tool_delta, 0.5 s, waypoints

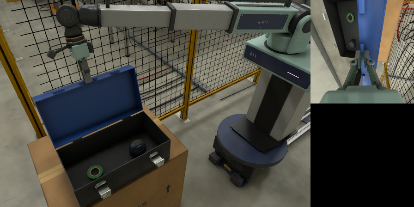R -258 502 731, 14 97 -20, -55 25 80, 8. Camera 1394, 0 65 76, 100 0 0

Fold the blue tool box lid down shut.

R500486500492500500492
